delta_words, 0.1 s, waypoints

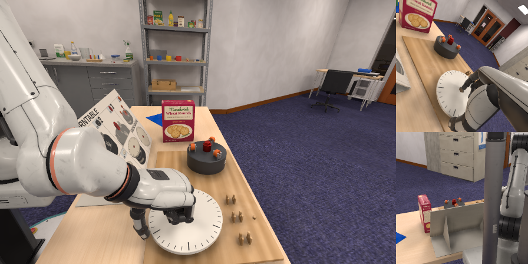R -58 398 306, 5 100 4, 79 -6 60, 61, tips 22 10 177, 21 123 178, 9 62 105, -14 57 94, -31 56 84. Base. Camera 1208, 2 45 89, 100 -5 0

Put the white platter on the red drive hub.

R down 4 tipaway 0 open 1t500500500i500500500m500500500r500500500l500500499 B500500500
